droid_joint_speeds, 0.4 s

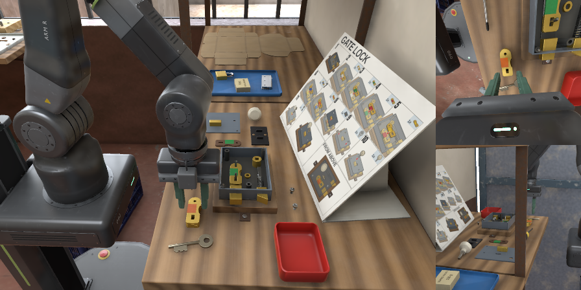R joints 9 23 117 0 40 81, 361 -114 60, 1 0 -100, 100 0 1, 35. Torso joints 454. Camera 436 -558 537, -4 80 -60, 100 4 -1

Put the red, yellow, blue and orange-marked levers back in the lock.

[0.04, 0.06, 0.03, 0.00, -0.09, -0.04, 0.67, 0.000]
